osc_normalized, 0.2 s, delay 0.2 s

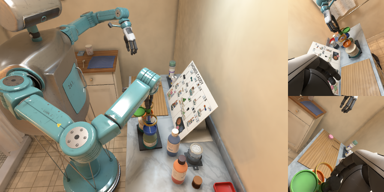R 482 -121 262, -1 -1 -100, 21 98 -1, 30, tips 15 22 124, 21 68 126, 4 66 126. L 401 299 322, 0 0 -100, -50 87 0, 37, tips 15 -21 125, 21 -73 126, 4 -73 126. Base. Camera 448 -692 787, 2 76 -65, 100 -5 -3

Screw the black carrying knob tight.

[-0.002, 0.000, -0.001, -0.005, 0.003, -0.634, 0.74, 0.004, 0.028, -0.009, -0.003, -0.013, -0.006, 0.000, -0.016, -0.004, 0.000, 0.000, 0.000, 0.000, 0.000, 0.000, 0.22, 0.000, 0.000, 0.000, 0.000, 0.000, 0.000, 0.000, 0.000, 0.000, 0.000, 0.000, 0.000]
